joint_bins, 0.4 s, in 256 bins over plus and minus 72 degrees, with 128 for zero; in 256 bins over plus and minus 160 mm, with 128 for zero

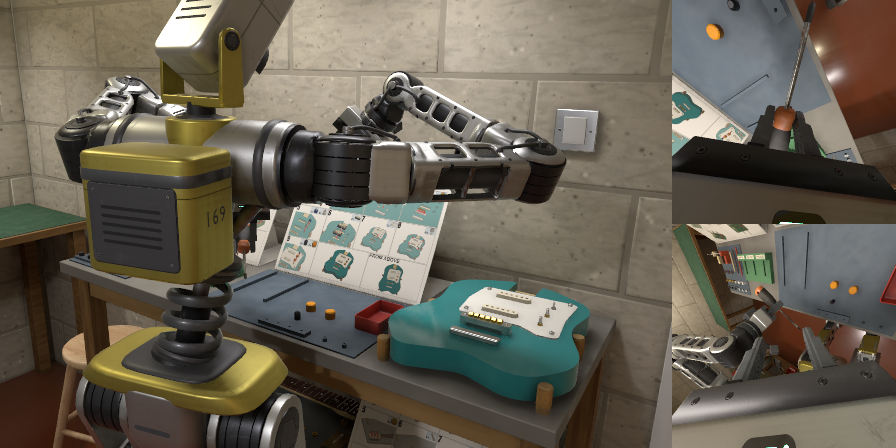R joints 83 55 -62 121 -65 73 67, 360 -82 313, 0 67 -75, 0 -75 -67, 52. L joints 106 32 -114 128 -99 77 127, 348 115 135, 19 11 -98, -50 86 0, 26. Torso joints 472. Base. Camera -687 -487 503, 90 34 -26, 36 -93 1

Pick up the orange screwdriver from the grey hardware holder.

128 128 128 128 128 128 128 121 134 127 128 137 113 121 93 38 128 128 128 128
